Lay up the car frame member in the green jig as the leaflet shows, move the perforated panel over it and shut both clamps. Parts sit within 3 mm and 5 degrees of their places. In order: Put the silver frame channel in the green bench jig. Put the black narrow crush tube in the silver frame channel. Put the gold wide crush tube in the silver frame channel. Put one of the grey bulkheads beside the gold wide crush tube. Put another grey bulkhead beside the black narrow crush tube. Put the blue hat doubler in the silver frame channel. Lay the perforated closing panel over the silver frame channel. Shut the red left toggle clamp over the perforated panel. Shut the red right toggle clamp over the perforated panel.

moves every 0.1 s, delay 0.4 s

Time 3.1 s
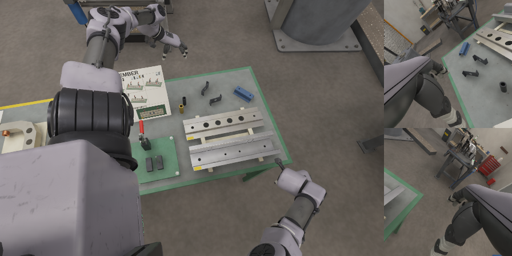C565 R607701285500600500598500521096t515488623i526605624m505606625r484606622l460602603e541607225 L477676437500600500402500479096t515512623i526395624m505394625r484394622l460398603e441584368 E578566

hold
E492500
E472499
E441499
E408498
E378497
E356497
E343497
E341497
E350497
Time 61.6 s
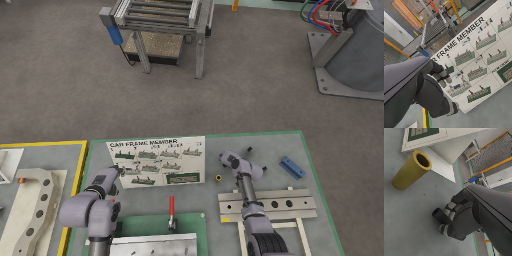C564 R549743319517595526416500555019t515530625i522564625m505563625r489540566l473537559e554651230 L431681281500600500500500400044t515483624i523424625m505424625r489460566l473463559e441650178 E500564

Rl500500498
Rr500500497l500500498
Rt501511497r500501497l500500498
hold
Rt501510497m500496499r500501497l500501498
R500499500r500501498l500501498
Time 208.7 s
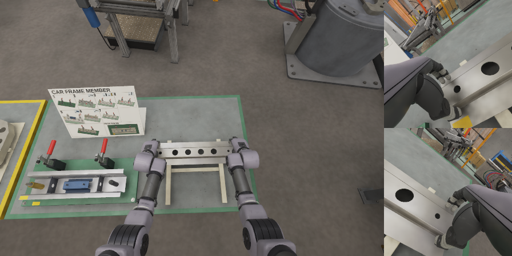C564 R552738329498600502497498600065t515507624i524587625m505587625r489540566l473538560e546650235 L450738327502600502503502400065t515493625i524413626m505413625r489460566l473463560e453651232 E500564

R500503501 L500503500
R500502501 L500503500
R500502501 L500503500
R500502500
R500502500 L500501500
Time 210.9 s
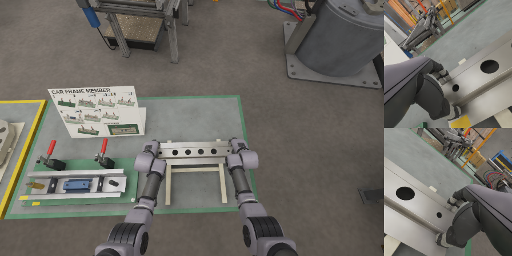C564 R552740329498600502497498600056t515511624i524581625m505582625r489540566l473538560e546649236 L450739326502600502503502400058t515490624i524417626m505418625r489460566l473463560e453650233 E500564

Rt501520498i499493499m500494498r500500497l500500497 Lt501493499i500503499m500504499r500500499l500500499
R500501499t502527495i499487498m500489497 L500501499t501482498i500507499m500509498r500500497l500500497
Rt502525496r500500497 Lt502474496i499512498m500512497
Rt502526495i499486498m500487497r500500497l500500498 L500502500i499513498m500512497r500500497l500500497
Rl500500498 Lt502474496i499514498m500514497r500500497l500500498
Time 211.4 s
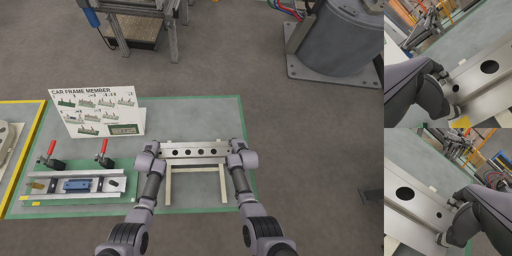C564 R552740329498600502497498600053t515512624i523580625m505580625r489540565l473538559e546649236 L450739327502600502503502400054t515490624i523421626m505420625r489460566l473463560e453650233 E500564

R500501500r500500497l500500498 L500501500m500513497r500500497l500500498
Rr500501497l500500498 L499500499r500500497l500500498
hold
R500500500r500501497l500501498 Lr500499497l500499498
hold
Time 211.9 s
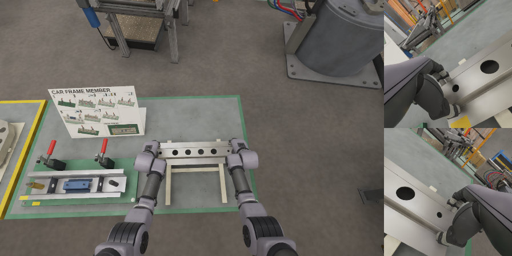C564 R552740329498600502497498600051t515513624i523579625m505579625r489540560l473538555e546649237 L450740327502600502503502400051t515488624i523422625m505422625r489460561l473462556e453650233 E500564

L500501500
Rr500501499l500501498 Lr500499498l500499498
R500501500
hold
L500500499
Lr500499499l500499499
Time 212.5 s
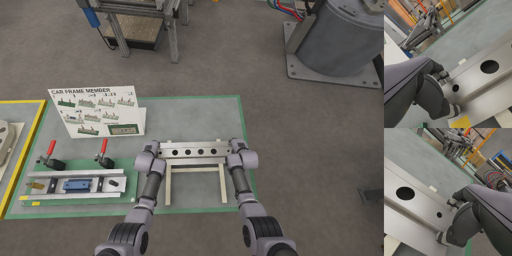C564 R552740329498600502497498600051t515513624i523579625m505579625r488542556l472539552e546649236 L450740327502600502503502400051t515488624i523422625m505422625r488458557l473461552e453650233 E500564

R500500500
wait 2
L500499500
R500499500
R500498500 L500498500
R500498500
R500497500 L500497501
L499496502
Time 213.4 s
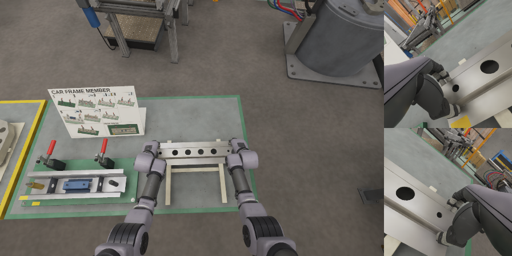C564 R552739329498600502497498600051t515513624i523579625m505579625r488543556l472540551e546649236 L450739326502600502503502400051t515488624i523422625m505422625r488457555l472460551e453650233 E500564

R500496501 L500496502
R500496502 L500497501
R500496502 L500497501
L500497501
R500497502
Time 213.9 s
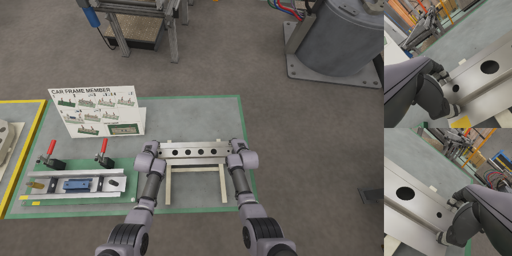C564 R555736329498600502497498600051t515513624i523579625m505579625r488543556l472540551e550646235 L453735325502600502504502400051t515488624i523422625m505422625r488457555l472460551e457647231 E500564

R500497501 L500497501
R500496501 L500497501
L500497501
R500496502 L500496501
R500496501 L500495501
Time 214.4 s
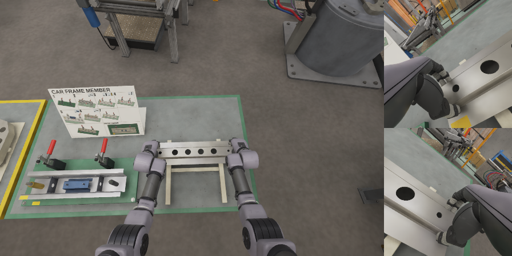C564 R555735329498600502497498600051t515513624i523579625m505579625r488543556l472540551e550646235 L453735325502600502504502400051t515488624i523422625m505422625r488457555l472460551e457647231 E500564

hold
hold
hold
hold
hold
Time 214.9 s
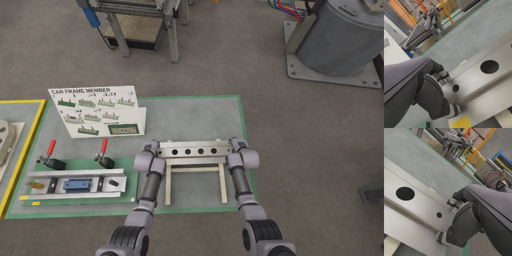C564 R555734329498600502497498600051t515513624i523579625m505579625r488543556l472540551e550647234 L453734325502600502504502400051t515488624i523422625m505422625r488457555l472460551e457648230 E500564

hold
R500498502 L500498503
hold
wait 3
R500497502m500489498l500501500 L500497501
R500495502 L500495501
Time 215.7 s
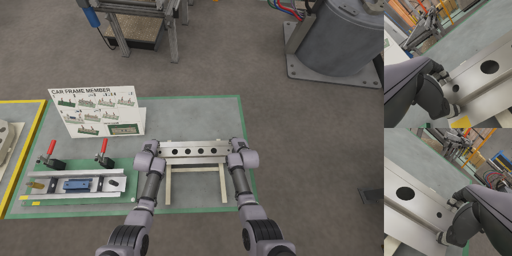C564 R555734329498600502497498600051t515513624i523579625m505579625r488543556l472540551e550647234 L453734326502600502504502400051t515488624i523422625m505422625r488457555l472460551e457647230 E500564

R500492501 L500492501
R499489501 L499489502
R498486501 L498486502
R498483503 L498483502
R498480502 L498480502
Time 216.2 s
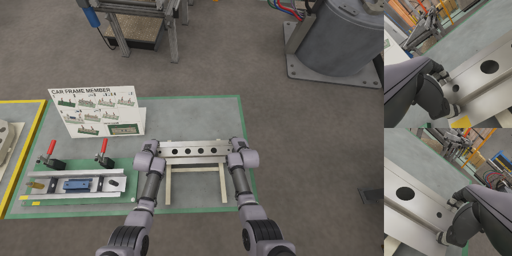C564 R555732329498600502497498600051t515513624i523579625m505580625r488543556l472540551e550647234 L453732326502600502504502400051t515488624i523422625m505422625r488457555l472460551e457648229 E500564

R498478502 L498478502
R497476502 L498476502
R497474503 L497474502
R497474502 L497473503
R497473502 L497472503
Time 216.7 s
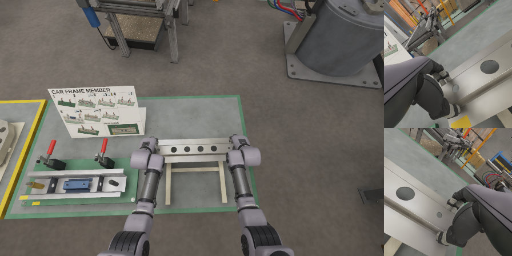C564 R554724329498600502497498600051t515513624i523579625m505580625r488543556l472540551e548648230 L452724326502600502504502400051t515488624i523422625m505422625r488457555l472460551e458649226 E500564

R498472502 L497472503
R497472503 L497472503
R497472502 L497472502
R497473502 L497473502
R497475502 L497476502
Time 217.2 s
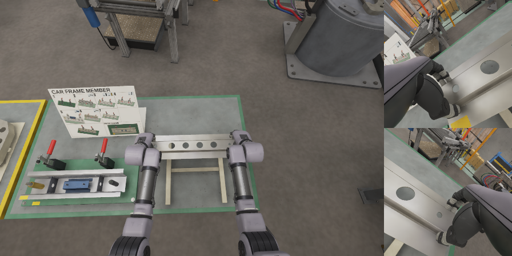C564 R552711330498600502497498600051t515513624i523579625m505580625r488543556l472540551e546649226 L450711327502600502504502400051t515488624i523422625m505422625r488457555l472460551e459649223 E500564

R497477502 L498477503
R498479502 L498479503
R498481502 L499481502
R498485502 L499485501
R499488502 L499488501
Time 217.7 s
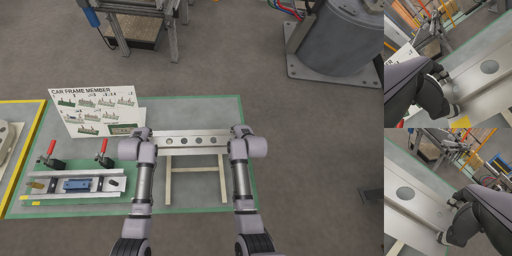C564 R551698331498600502497498600051t515513624i523579625m505580625r488543556l472540551e543649226 L449698328502600502504502400051t515488624i523422625m505422625r488457555l472460551e459649223 E500564

R499491502 L499491501
R499493501 L499494501
hold
L500497501
hold
